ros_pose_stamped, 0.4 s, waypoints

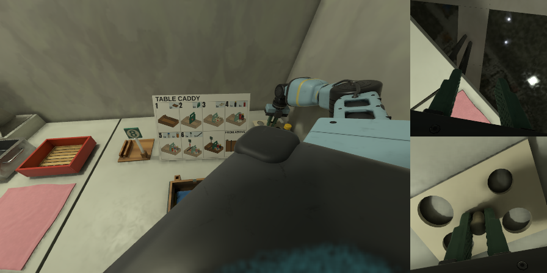R 286 -772 31, 0 0 -100, -79 -61 0, 16. L 331 327 232, 0 0 -100, -1 100 0, 43. Base. Head -45 45. Camera 121 -58 551, 50 -50 -71, -71 -71 0
right_pose: {position: {x: 0.2865, y: -0.7720, z: 0.0308}, orientation: {x: -0.897, y: 0.441, z: 0.001, w: 0.001}}
right_gripper: {position: 0.0164}
left_pose: {position: {x: 0.3315, y: 0.3269, z: 0.2323}, orientation: {x: -0.003, y: 1.000, z: -0.001, w: 0.000}}
left_gripper: {position: 0.0435}
base: {forward: 0.0000, left: 0.0000, turn_left: 0.000}
head: {pan: -0.787, tilt: 0.787}

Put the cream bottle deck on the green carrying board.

right_pose: {position: {x: 0.2903, y: -0.7700, z: 0.1646}, orientation: {x: -0.892, y: 0.453, z: -0.001, w: -0.001}}
right_gripper: {position: 0.0003}
left_pose: {position: {x: 0.3314, y: 0.3273, z: 0.2322}, orientation: {x: -0.003, y: 1.000, z: -0.001, w: 0.000}}
base: {forward: 0.0000, left: 0.0001, turn_left: 0.000}
head: {pan: -0.784, tilt: 0.787}
